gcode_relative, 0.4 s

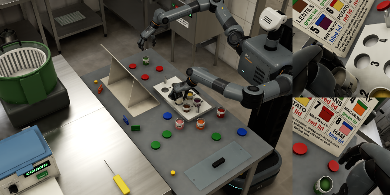R 497 -605 143, 0 0 -100, 100 0 0, 70, tips 17 3 124, 28 90 124, 6 90 125, -13 40 67. L 516 -142 69, 1 -1 -100, -88 47 -1, 38, tips 17 -20 123, 26 -74 125, 6 -73 124, -14 -43 56. Base. Camera 1240 1019 1349, -29 -67 -68, -90 43 -3

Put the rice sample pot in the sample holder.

T2 G91 G1 X-0.8 Y0.1 Z-9.9 A0.0 B0.0 C0.0 S22.8
